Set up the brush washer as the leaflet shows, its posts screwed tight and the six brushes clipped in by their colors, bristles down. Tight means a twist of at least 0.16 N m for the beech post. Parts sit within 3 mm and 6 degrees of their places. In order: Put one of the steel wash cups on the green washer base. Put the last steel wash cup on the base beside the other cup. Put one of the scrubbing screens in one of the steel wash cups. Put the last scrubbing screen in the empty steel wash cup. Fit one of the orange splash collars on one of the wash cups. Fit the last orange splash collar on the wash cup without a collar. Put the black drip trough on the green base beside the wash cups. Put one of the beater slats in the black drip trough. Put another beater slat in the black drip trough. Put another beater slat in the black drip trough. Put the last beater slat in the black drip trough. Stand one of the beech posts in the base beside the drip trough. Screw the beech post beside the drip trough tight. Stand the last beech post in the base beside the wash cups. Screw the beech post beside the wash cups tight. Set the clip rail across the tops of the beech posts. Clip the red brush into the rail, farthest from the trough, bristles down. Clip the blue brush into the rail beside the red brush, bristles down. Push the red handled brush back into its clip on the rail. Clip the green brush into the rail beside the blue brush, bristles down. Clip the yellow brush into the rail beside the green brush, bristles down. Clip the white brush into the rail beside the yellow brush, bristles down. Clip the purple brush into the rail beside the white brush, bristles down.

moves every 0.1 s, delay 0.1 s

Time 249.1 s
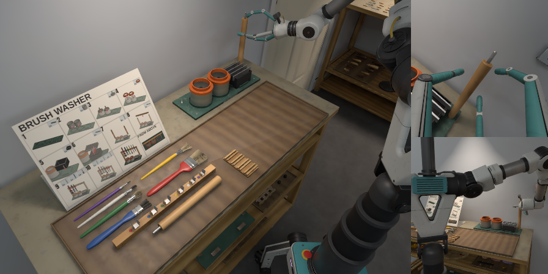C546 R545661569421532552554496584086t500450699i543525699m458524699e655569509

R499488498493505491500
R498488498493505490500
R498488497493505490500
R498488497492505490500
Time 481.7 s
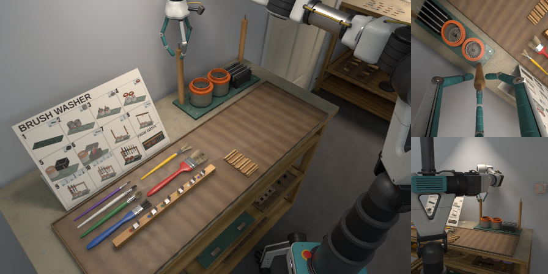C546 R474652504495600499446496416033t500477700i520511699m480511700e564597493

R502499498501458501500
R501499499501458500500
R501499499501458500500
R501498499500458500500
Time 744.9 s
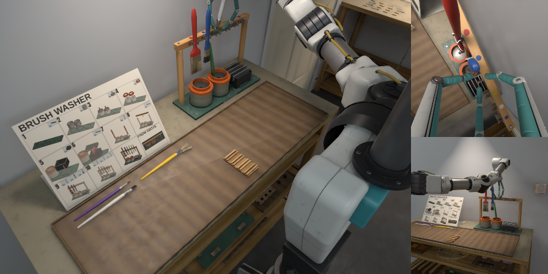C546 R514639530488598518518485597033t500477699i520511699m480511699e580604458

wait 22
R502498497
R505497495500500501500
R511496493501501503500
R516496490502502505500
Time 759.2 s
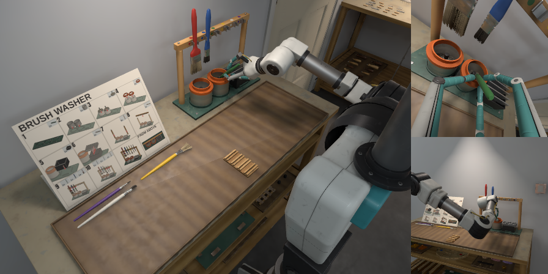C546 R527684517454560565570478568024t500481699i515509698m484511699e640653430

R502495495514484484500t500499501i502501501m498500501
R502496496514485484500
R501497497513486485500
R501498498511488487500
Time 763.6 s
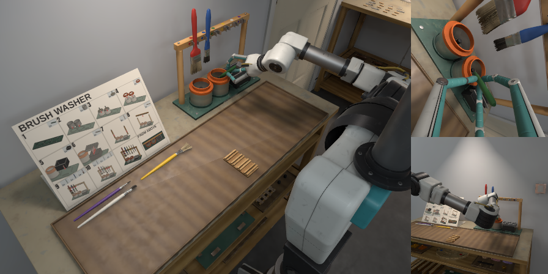C546 R528681518454559566534443575010t500488698i510506698m490506699e644640435

R499497498499500500500
R499495498499500499500
R500492499498500498500
R501489500497500497500
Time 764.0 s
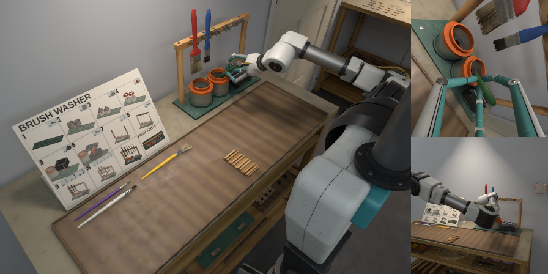C546 R528680518454560566534444575010t500488698i510506698m490506698e644640436

R501486500495500496500
R501483500494500495500
R501480498492500494500
R502477498491500493500
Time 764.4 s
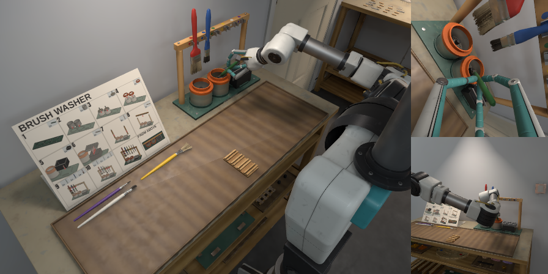C546 R529677519457565562532446578010t500488698i510506698m490506698e642638438

R501476497490500493500
R500475498490500492500
R498474499491500493500
R497474500491500492500
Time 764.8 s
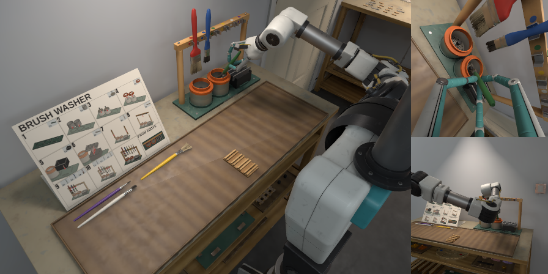C546 R530670518463575555528452583010t500488698i510506698m490506698e637635442

R497473501492500493500
R497472501491501493500
R497471502492501493500
R495471502492500493500
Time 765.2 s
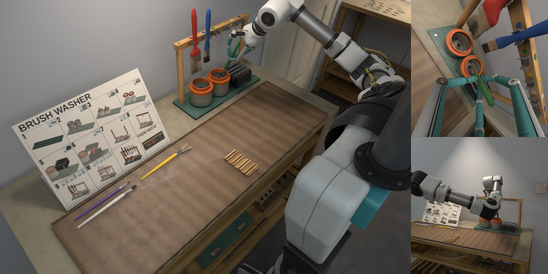C546 R529663518469582548525459588010t500488698i510506698m490506698e629634447

R494472502492500493500
R494472501492500493500
R494473501492500493500
R495472501492500493500e465486512
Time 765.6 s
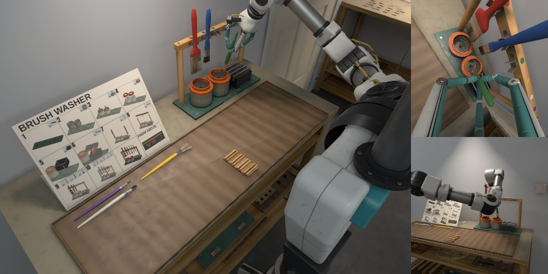C546 R528654519475588540522465591010t500488698i510506698m490506698e618630452

R494473501492500493500
R493473500492501493500
R492474502492501493500e467474510
R491475503492501493500e469468510
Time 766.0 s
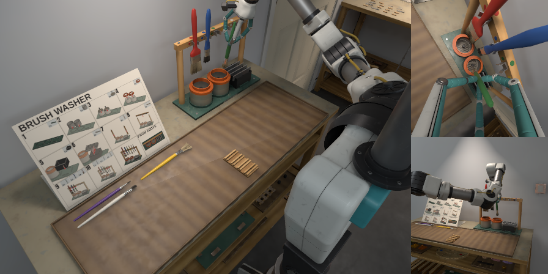C546 R527647519483593531519472594010t500488698i510506698m490506698e606625456

R490475506492500494500e470463509
R489477508493500494500e470462507
R487482511494500495500
R486489512496500496500
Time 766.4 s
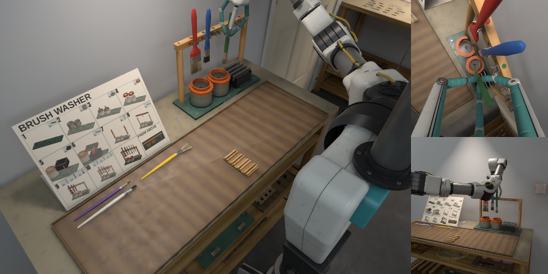C546 R524640521489597523518480596010t500488698i510506698m490506698e596614458

R486495512
R488499510499500499500
R491499507
R493499504
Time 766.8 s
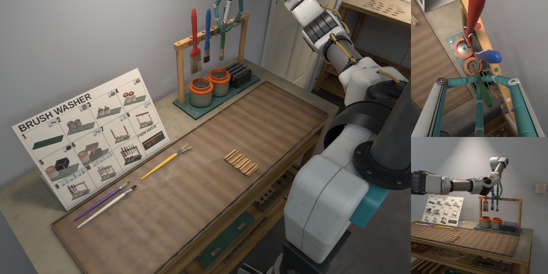C546 R519638525492598519517482597010t500488698i510506698m490506698e587607459

hold
hold
hold
hold
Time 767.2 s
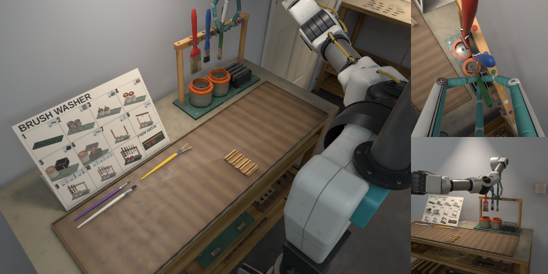C546 R518638526492598519517482597010t500488698i510506698m490506698e585606459

hold
Rt500506498i490494496
hold
R499498499499500499500
R498498500498500498500
R496497501497500498500
R496498502497500498500
R495497502
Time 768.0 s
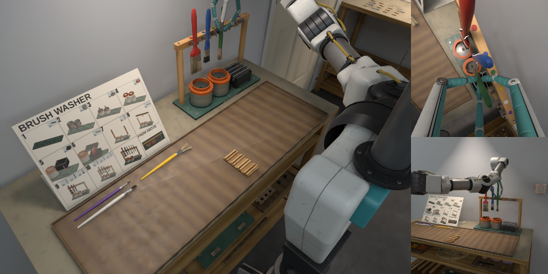C546 R518638526494598518517484597010t500488698i510506698m490506698e582604459

R495498502499500499500
R496498502
R496498502
hold
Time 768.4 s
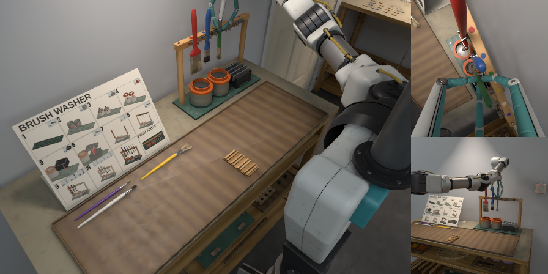C546 R516638528495599515517486598010t500488698i510506698m490506698e578601458

R498498500
hold
R499498499
R500499500
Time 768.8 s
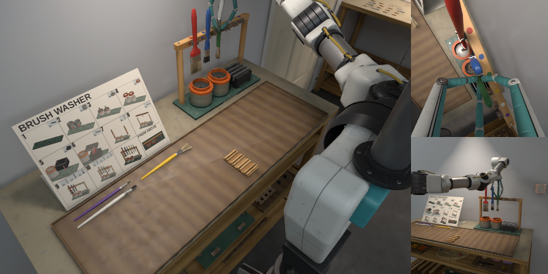C546 R515638528495599515517486597010t500488698i510506698m490506698e577600458

hold
hold
R500498498
hold
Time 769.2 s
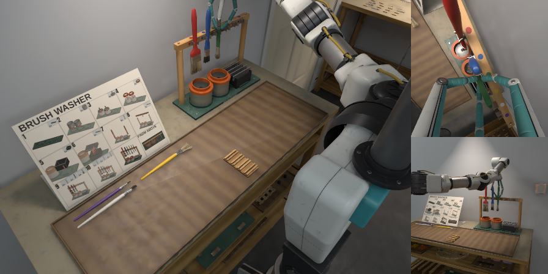C546 R515638529495599516517486597010t500488698i510506698m490506698e577600458

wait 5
R500498497
hold
hold
hold
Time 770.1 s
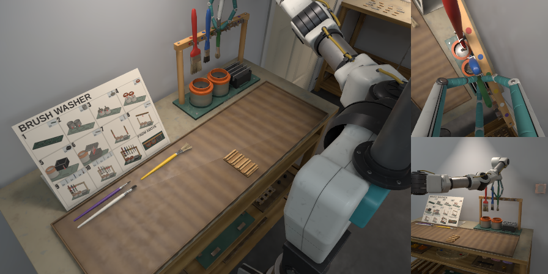C546 R515638529495599516517485597010t500488698i510506698m490506698e577600458

hold
R500498498
R499498499
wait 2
R499498499
hold
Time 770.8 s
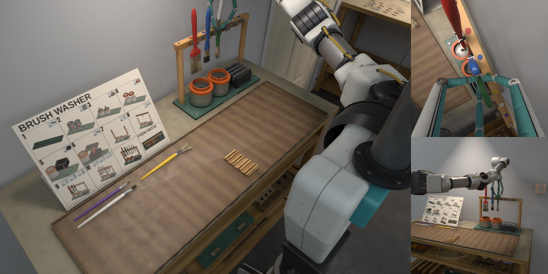C546 R515638529495599516517485597010t500488698i510506698m490506698e576600458

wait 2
R500499498
hold
R500498498
R500498498
R500498498
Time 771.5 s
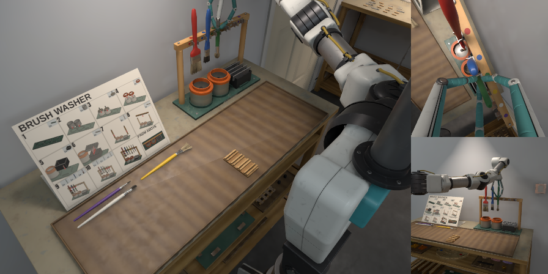C546 R515638529495599516517485597010t500488698i510506698m490506698e576599458

R499499499
hold
hold
R500499499
hold
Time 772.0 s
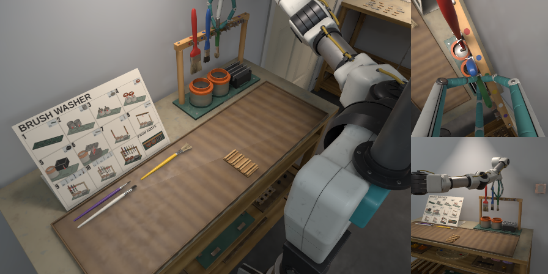C546 R514638530495599516517485597010t500488698i510505698m490506698e575599458

R500498499
R500498497
hold
hold
hold
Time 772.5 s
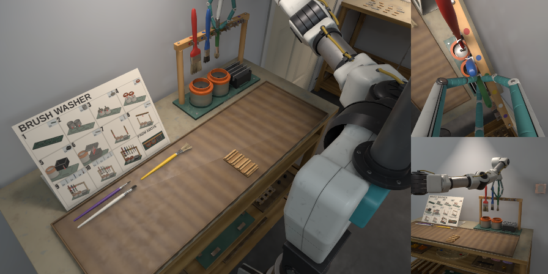C546 R514638530495599516517485597010t500488698i509505698m490505698e575599458

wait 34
Rt500506499
hold
hold
hold
hold
R501498497
hold
hold
hold
R500498497
hold
hold
hold
hold
